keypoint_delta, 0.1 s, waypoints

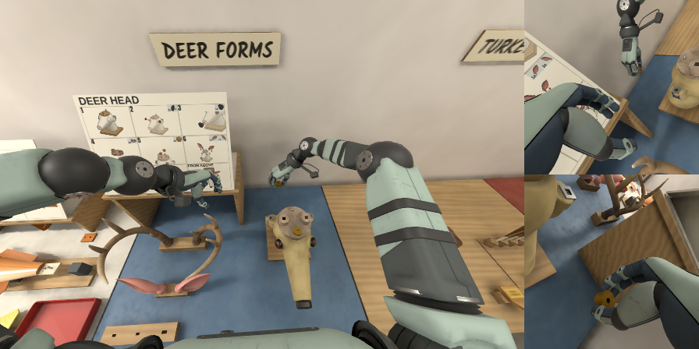R 70 568 453, -2 100 8, -97 0 -25, 18, tips 13 23 104, 20 53 105, 4 56 105, -8 36 47. L -136 397 270, 24 97 -10, -38 0 -93, 41, tips 13 -13 105, 20 -66 105, 5 -66 105, -8 -34 55. Base. Head -3 48. Camera 749, 0 75 66, 100 0 0

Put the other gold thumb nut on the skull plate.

R511473483481499500512499499t501512497i499494498m501495498r500499500 L500500500499500495502500504t500500500i500500500m500500500r500500500 B499500500
